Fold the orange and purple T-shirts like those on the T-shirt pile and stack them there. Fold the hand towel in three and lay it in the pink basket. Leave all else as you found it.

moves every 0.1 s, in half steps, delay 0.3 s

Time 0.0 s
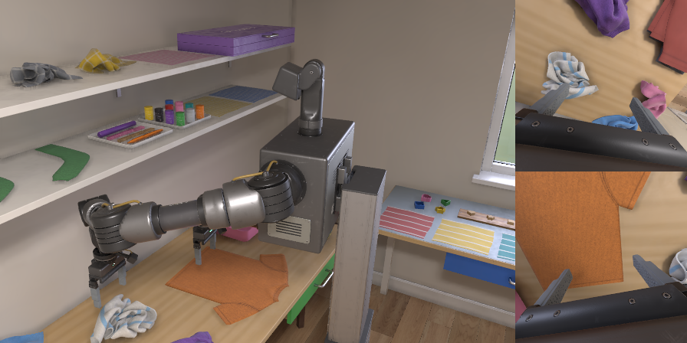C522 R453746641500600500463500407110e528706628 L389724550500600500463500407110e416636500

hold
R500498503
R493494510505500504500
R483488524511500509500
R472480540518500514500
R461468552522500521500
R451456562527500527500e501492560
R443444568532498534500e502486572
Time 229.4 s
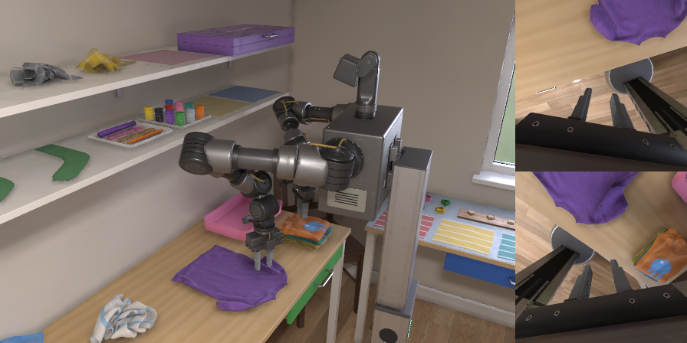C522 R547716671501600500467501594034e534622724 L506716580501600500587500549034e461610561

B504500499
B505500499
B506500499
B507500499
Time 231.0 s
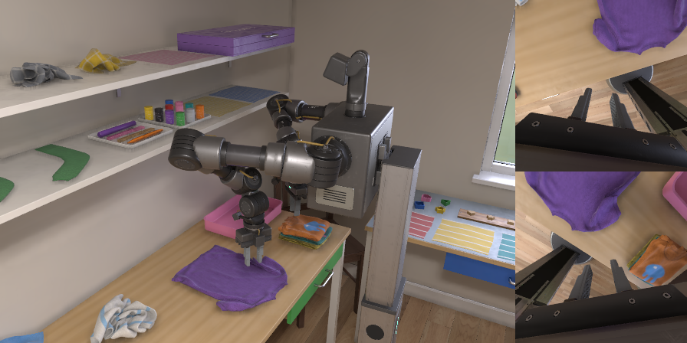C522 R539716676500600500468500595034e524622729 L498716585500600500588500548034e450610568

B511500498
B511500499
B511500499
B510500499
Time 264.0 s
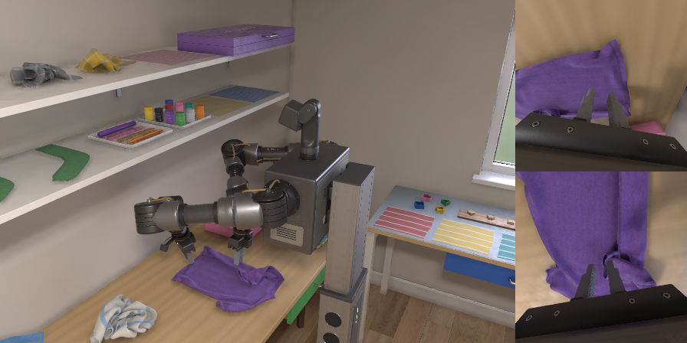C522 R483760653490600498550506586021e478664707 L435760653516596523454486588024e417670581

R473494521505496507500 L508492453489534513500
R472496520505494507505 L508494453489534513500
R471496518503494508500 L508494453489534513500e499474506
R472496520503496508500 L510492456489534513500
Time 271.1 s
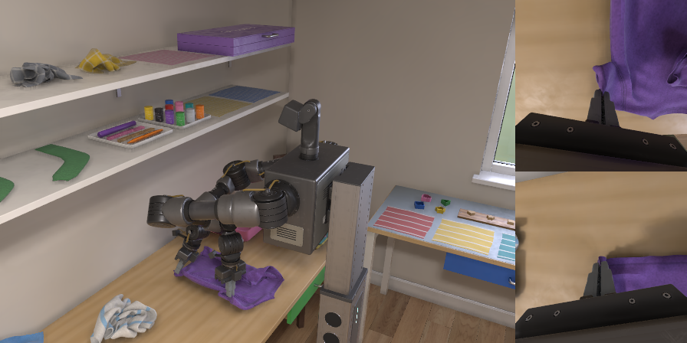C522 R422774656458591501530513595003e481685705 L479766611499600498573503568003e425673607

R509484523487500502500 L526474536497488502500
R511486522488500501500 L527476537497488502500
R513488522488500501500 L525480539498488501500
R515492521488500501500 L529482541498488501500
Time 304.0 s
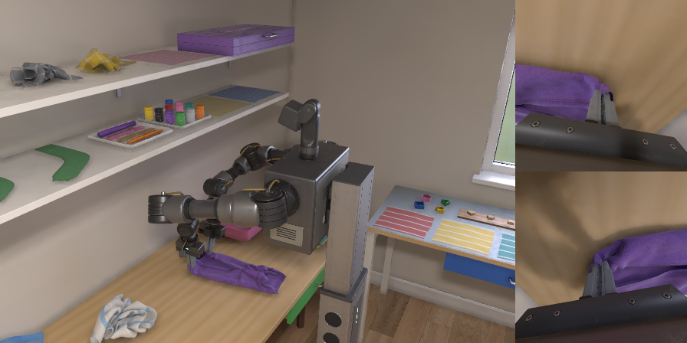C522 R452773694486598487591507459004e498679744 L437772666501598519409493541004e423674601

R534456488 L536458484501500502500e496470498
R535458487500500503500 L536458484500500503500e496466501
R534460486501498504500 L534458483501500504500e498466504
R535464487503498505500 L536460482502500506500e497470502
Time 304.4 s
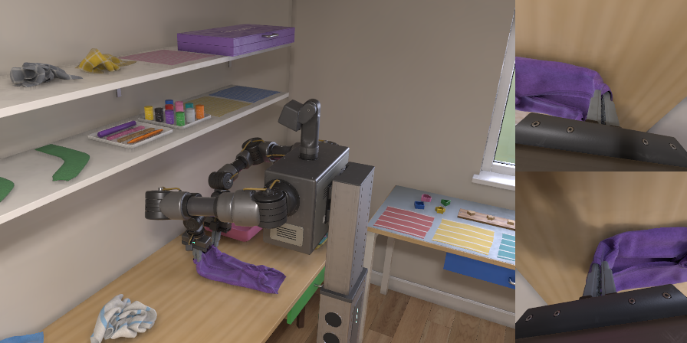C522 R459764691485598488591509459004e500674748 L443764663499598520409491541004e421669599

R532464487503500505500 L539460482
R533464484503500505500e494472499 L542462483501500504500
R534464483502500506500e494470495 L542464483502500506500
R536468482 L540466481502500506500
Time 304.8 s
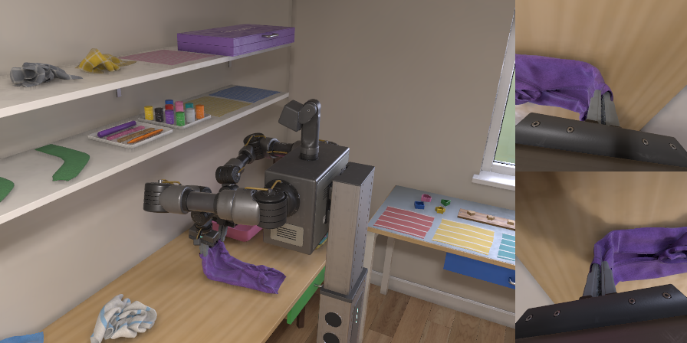C522 R465756689482598489591513460004e501669749 L451755660496598521409488540004e421662600

R533474484502500503500 L536474482502500503500
R525478487502500503500 L530480486502500503500
R514488492 L517490493
hold
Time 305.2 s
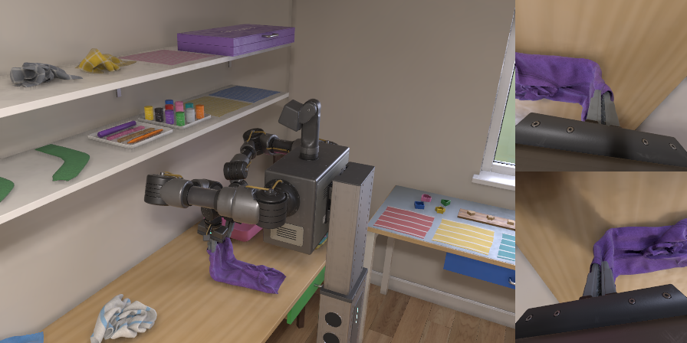C522 R472749685478597490590516460004e499664748 L459748656493597523410484540004e422657604

L500500500
L500500500
hold
hold
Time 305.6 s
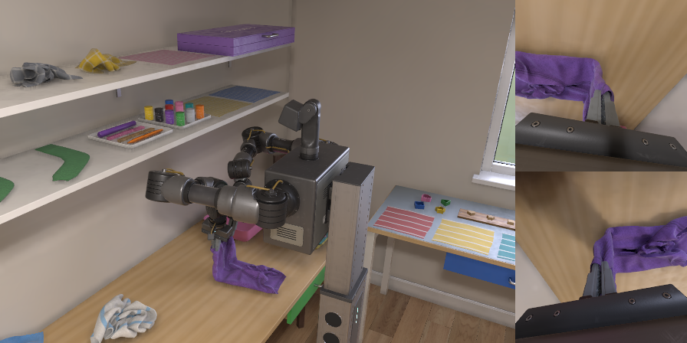C522 R474748684478597491590517460004e498663748 L461747655492597523410483540004e423656605

hold
B497500500
B486500500
B471500500
R508496497 B458500502
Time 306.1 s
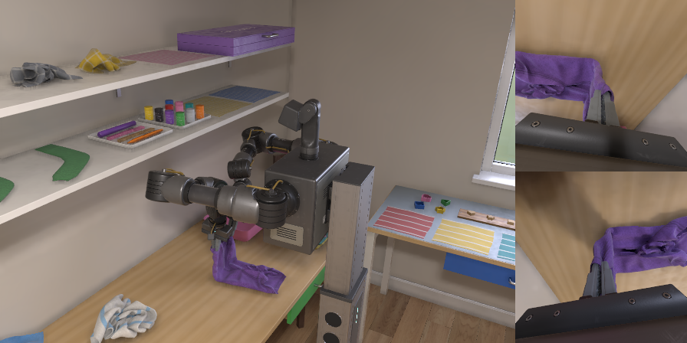C522 R474748684478597491590517460004e499663748 L461747655492597523410483540004e423656605

B452500502
B455500502
B466500502
B482500502
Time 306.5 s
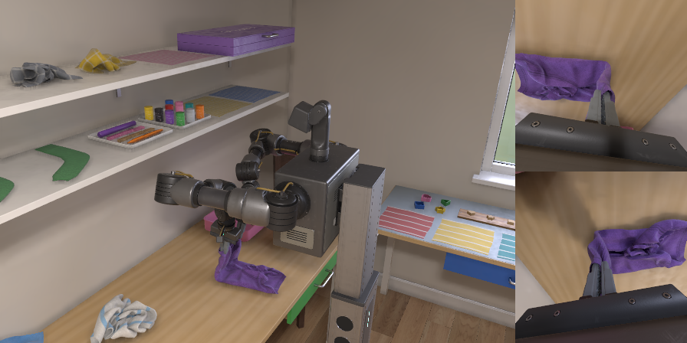C522 R489748677478597491590517459004e513663741 L476747648492597523410483540004e437656598

hold
hold
hold
hold
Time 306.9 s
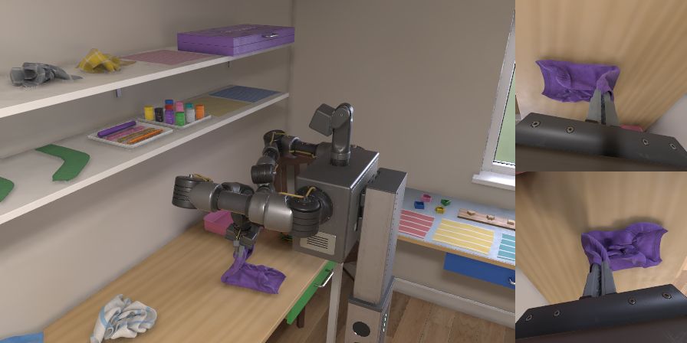C522 R497747672477597491590517460004e520663736 L484747643492597523410483540004e445656593

hold
hold
hold
hold
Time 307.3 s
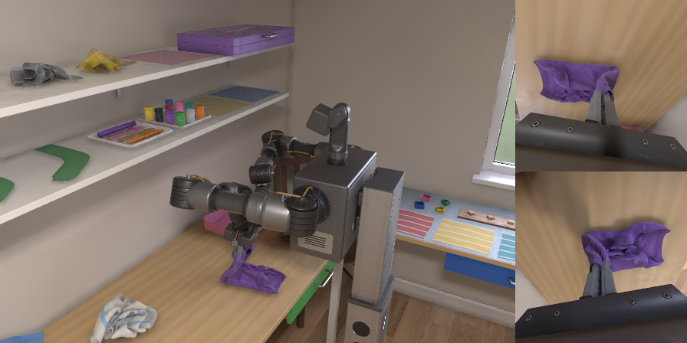C522 R497747673477597491590517460004e521663736 L484747643492597523410483540004e445656594

R512502496501500502500e494490492 L513504498501500502500
R526506491501500504500e491482487 L527508493501500504500
R535514487502500506500e484492482 L536516489503500508500
R540524487503500508500e483516476 L540524487503500508500
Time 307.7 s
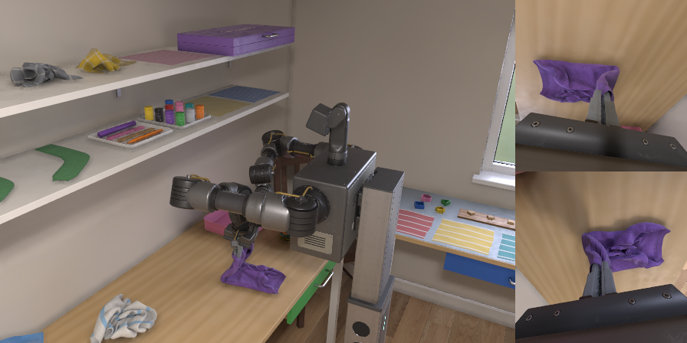C522 R498748672477597491590518460004e520662736 L485748643491597523410482540004e445656594

R540532484503500508500e478528466 L540532484503500508500e528514556
R540538484505500507500e473526458 L539536482503500508500e538512567
R540542484505500507500e468524449 L539540482503500508500e540520567
R540542484504500509500e468532444 L542542483503500508500
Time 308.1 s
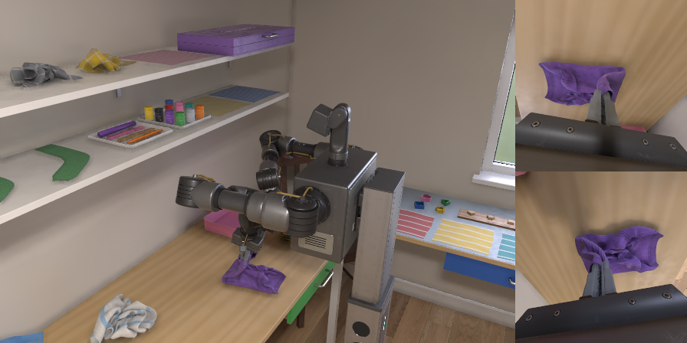C522 R505752670473596493589522460004e517664731 L492752641487596525411478540004e450659604

R539542482503500508500e472540439 L541544485503500508500
R538542481503500508500e466536428 L538544488503500508500
R536542482503500505500e464528422 L535546487502500506500
R534542486503498505500e475534430 L533544484502500506500
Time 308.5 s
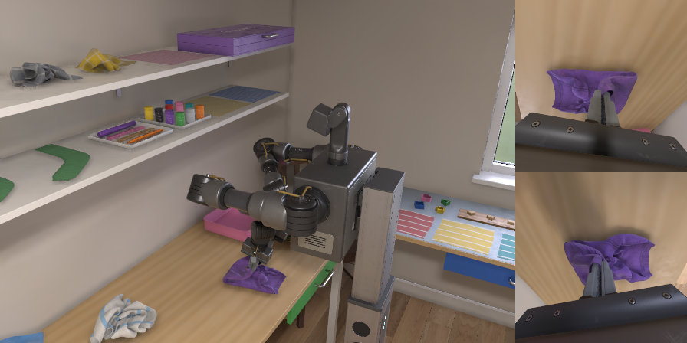C522 R513761666467594495588528461004e511670721 L500761637482595527412472539004e459666617

R527538490e488536452 L528538485
R521528495501500502500e496532466 L523528491502500503500
R512514499 L512516496
hold
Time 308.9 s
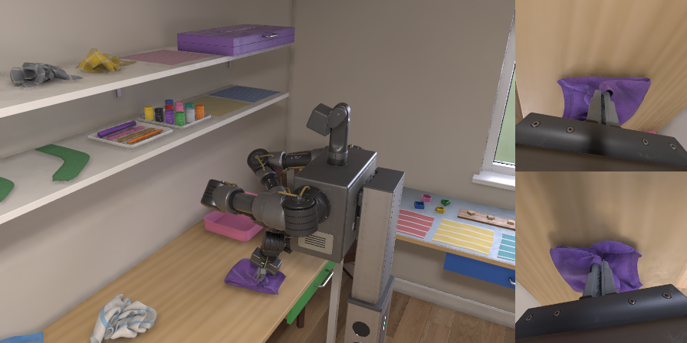C522 R520770663464593497587532462004e506677707 L507769634479593529413468539004e469676627

hold
hold
hold
R504508499499500498500 L504508499498500497500
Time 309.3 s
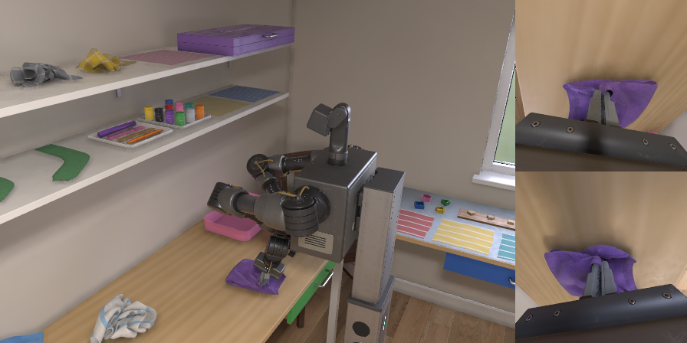C522 R521771663464593497587532462004e506680706 L508772634478593529414467538004e472678629

R509516499498500494500 L508514497497500492500
R510518497496500491500 L507516495495500489500
R505514497494500487526 L503512498494500487527
R503506498492500486500 L502506499495500486500
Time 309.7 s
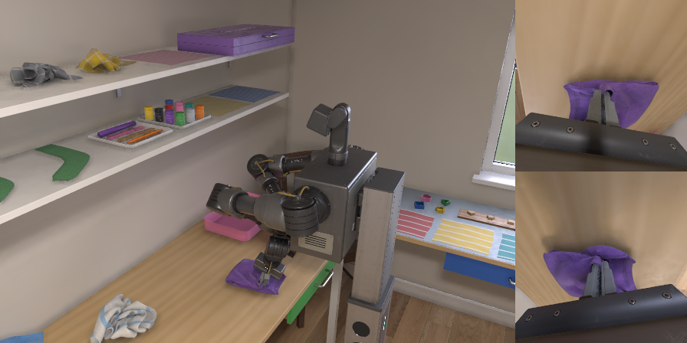C522 R522773663466594496587530461004e507682708 L509773634480594528413470539004e470680626

R503500498492500486500 L502502499495500486500
R503498498494500487500 L503500498495500486500
R502500496494500487500 L504500499495500486500
R500500497495500489500 L503500498495500486500
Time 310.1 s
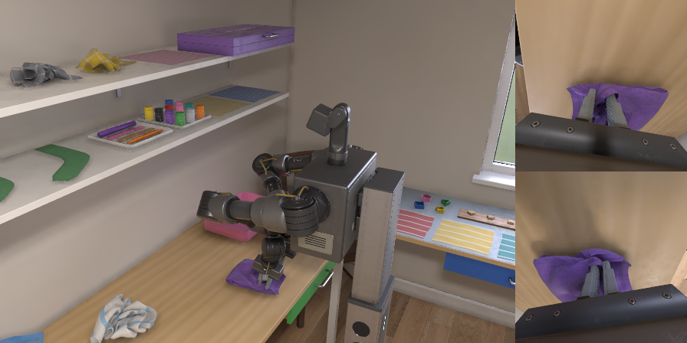C522 R523775663475596492589520460023e513683720 L510775633488596524411479540031e461681616

R502498499496500491500 L503500500495500489500
hold
R502500499498500497500
hold
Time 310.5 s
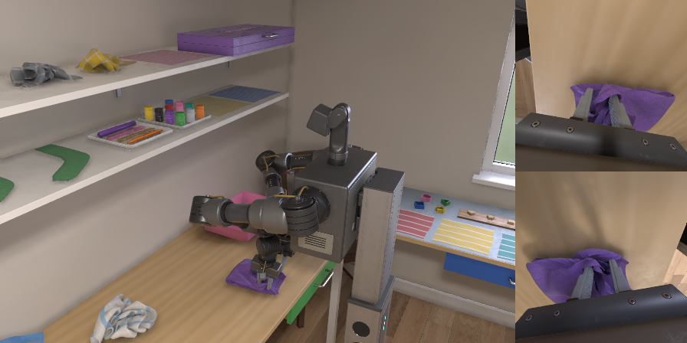C522 R523775662482598489591512459030e516682725 L510775633497598520409489540031e456682609

hold
hold
hold
hold
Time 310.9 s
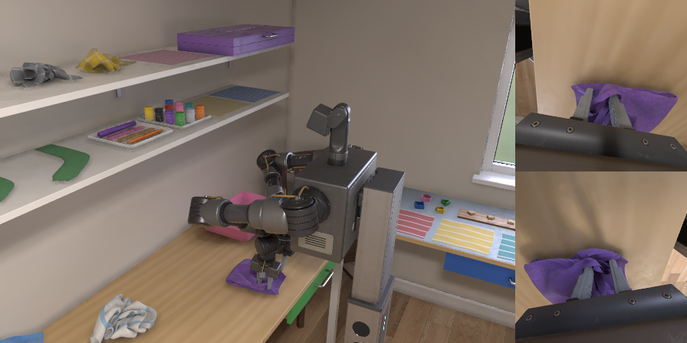C522 R523775662484598488591510459030e517682726 L510775633498598520409490540031e456681609

L499500498
hold
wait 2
R511500495 L511498495500500497500
R520500491500500497500 L522498489499500496500
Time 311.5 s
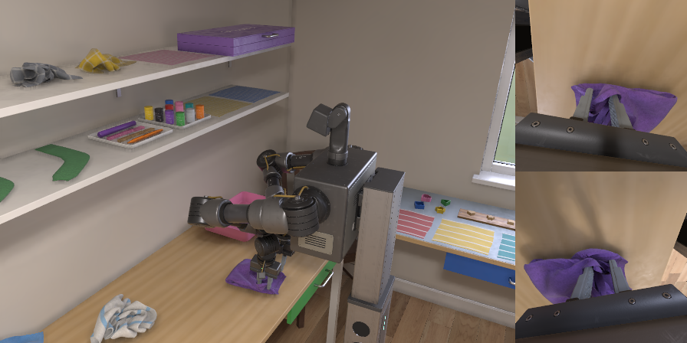C522 R523775662484598488591510459030e517682726 L510775633498598520409490540031e456682609

R525500487499500496500 L528498488498500497500
R525500487498500494500 L528498488498500497500
R526498489 L528496488497500495500
R525492490498500497500 L525492490498500494500
